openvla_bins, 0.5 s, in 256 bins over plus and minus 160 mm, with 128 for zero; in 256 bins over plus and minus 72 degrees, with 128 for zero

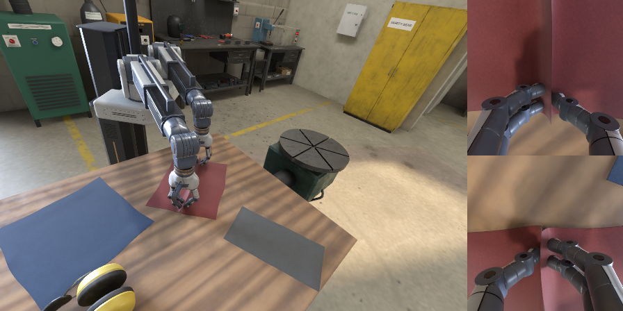R -172 164 734, -15 79 60, -98 -20 1, 4, tips 0 -12 146, 12 10 147, -12 8 147. L -146 23 927, -13 80 59, -98 -18 3, 5, tips 0 14 146, 12 -7 147, -12 -8 147. Camera 609, 14 -79 -60

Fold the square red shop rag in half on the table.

132 103 108 128 129 127 0 128 128 128 128 125 127 128 126 128 132 104 110 128 127 130 0 128 119 124 128 136 125 128 135 125
